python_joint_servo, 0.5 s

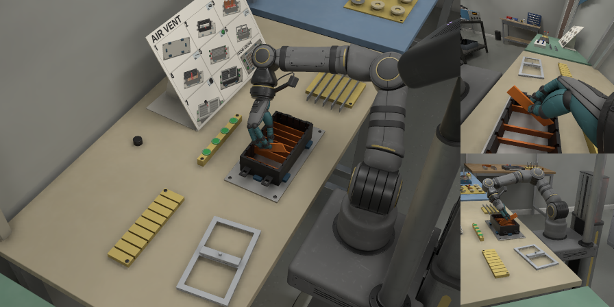R joints 82 52 81 99 -7 89 -60, 350 -47 952, -52 14 -84, 26 97 0, 0, tips 13 34 104, 20 46 106, 6 46 105. Torso joints 473. Base. Camera -81 847 1922, 37 -60 -71, -86 -51 -2
arm.servo_j([1.433, 0.911, 1.417, 1.727, -0.115, 1.561, -1.044])
arm.gripper.move(0.000)
arm.move_thumb(0.013, 0.034, 0.104)
arm.move_index(0.020, 0.046, 0.106)
arm.move_middle(0.006, 0.046, 0.105)
torso.move(0.473)
base.move(0.000, 0.000, 0.000)

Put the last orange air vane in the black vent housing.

arm.servo_j([1.605, 0.893, 1.634, 1.842, -0.188, 1.469, -1.252])
arm.move_thumb(0.013, 0.040, 0.102)
arm.move_index(0.020, 0.043, 0.105)
arm.move_middle(0.006, 0.043, 0.104)
torso.move(0.474)
